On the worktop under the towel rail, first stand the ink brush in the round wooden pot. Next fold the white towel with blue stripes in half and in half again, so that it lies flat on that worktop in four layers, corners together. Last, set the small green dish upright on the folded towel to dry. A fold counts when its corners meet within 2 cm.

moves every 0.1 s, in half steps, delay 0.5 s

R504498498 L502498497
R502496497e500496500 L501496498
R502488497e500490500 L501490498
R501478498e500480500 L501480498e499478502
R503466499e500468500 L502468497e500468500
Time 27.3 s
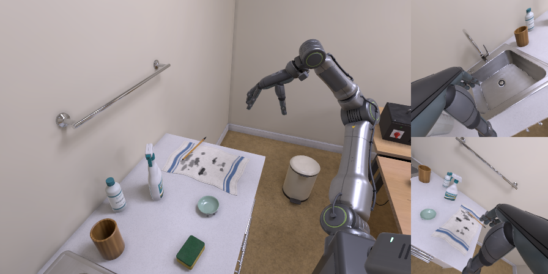C536 R558610448500600500406500535114t518487647i525624648m505625649r485625645l467623622e646611439 L464639227500600500594500465114t518513647i525376648m505376649r485375645l467377622e545585153

R504456498e500458500 L504456498e500458500
R502446497e508436486 L504446498e502448504
R502436497e517414471 L501436498e505440508
R501432498e519410467 L502434497e507438509
R502438497e508428484 L502440497e503442507
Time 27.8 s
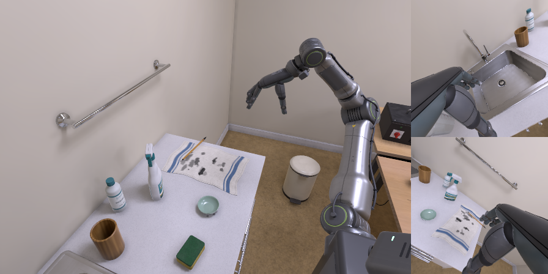C536 R558609448500600500406500535114t518487647i525624648m505625649r485625645l467623622e646610439 L463638227500600500594500465114t518513647i525376648m505376649r485375645l467377622e546583153

R501444498e502444497 L502446497e501446503
R501448498e499450502 L501448498e499448502
R500446500e501446498 L500446500e499446502
R504444498e501446498 L503446499e499446502
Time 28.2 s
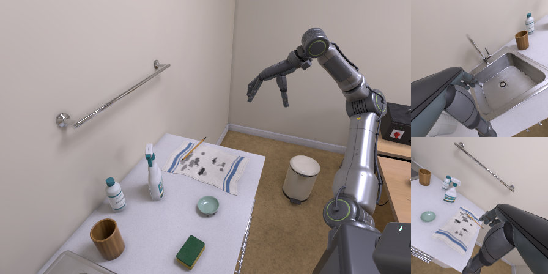C536 R558600448500600500406501535114t518487647i525624648m505625649r485625645l467623622e648599437 L464629227500600500594500465114t518513647i525376648m505376649r485375645l467377622e546575153

R504446498e499450502 L504448498e499448502
R504450498e497456505 L504450498e498450499
R501448498e500450500 L502450497e499448502
R501450498e498452503 L501450498e497448501
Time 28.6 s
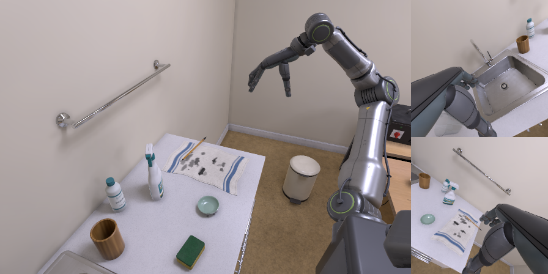C536 R558590448500600500406500535114t518487647i525624648m505625649r485625645l467623622e649587434 L464619226500600500594500465114t518513647i525376648m505376649r485375645l467377622e546565154

R502446497e501446498 L501448498e499446502
R502446497e501446498 L502446497e499446502
R502444497e502444497 L502446497e501446503
R504446498e500446500 L502446497e499446502
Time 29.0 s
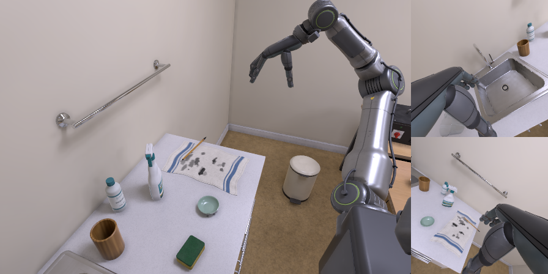C536 R558580448500600500407500536114t518487647i525624648m505625649r485625645l467623622e649578435 L464610227500600500594500465114t518513647i525376648m505376649r485375645l467377622e547556154

R504448498e499450502 L502448497e499448502
R504450498e498452503 L501450498e499448502
R501450498e499450502 L503450499e499448502
R502446497e500448500 L503448499e499448502
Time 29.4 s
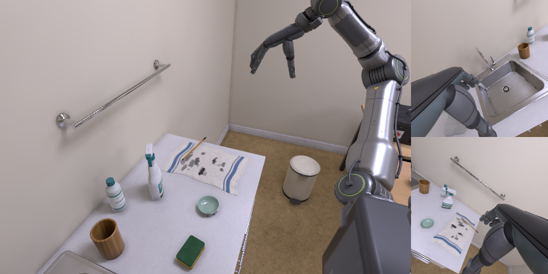C536 R558571448500600500406500535114t518487647i525624648m505625649r485625645l467623622e649569435 L464601227500600500593500465114t518513647i525376648m505376649r485375645l467377622e546547154

R502444497e501444498 L504446498e500446500
R504444498e499448502 L502446497e500446500
R504450498e492462514 L502452497e497450498
R502460497e480488534 L502460497e493456496
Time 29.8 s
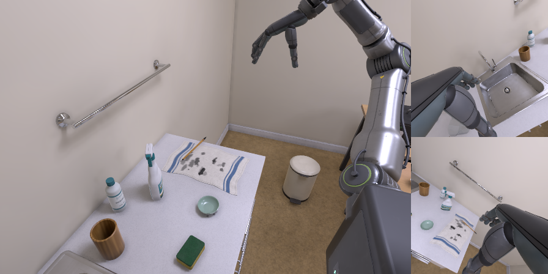C536 R558562448500600500407500535114t518487647i525624648m505625649r485625645l467623622e649560435 L464592227500600500594500465114t518513647i525376648m505376649r485375645l467377622e546538154

R501472498e481494528 L501472498e493468496
Re489496514 L501484498
hold
hold
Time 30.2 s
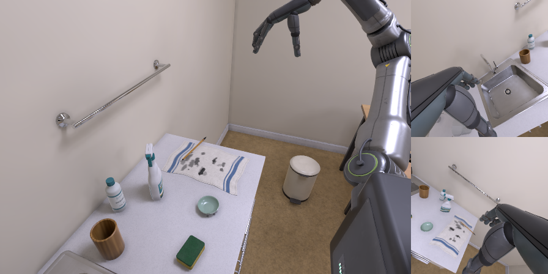C536 R558553448500600500407500535114t518487647i525624648m505625649r485625645l467623622e649551435 L464582227500600500594500465114t518513647i525376648m505376649r485375645l467377622e546528154

hold
R505496496
hold
hold
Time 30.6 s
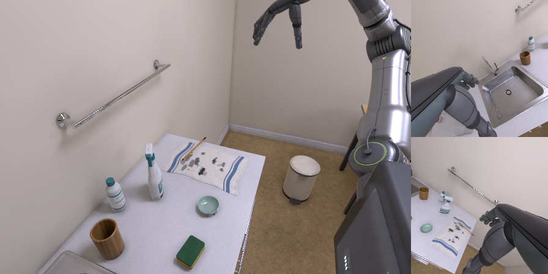C536 R557548448500600500407500535114t518487647i525624648m505625649r485625645l467623622e646549439 L463577227500600500593500465114t518513647i525376648m505376649r485375645l467377622e545522153

Ri499500500m500497500
Ri497500500m500477497r500485501l500496502
Ri495500500m501444479r500454492l503468508
Ri494500500m502435451r502428461l507434492
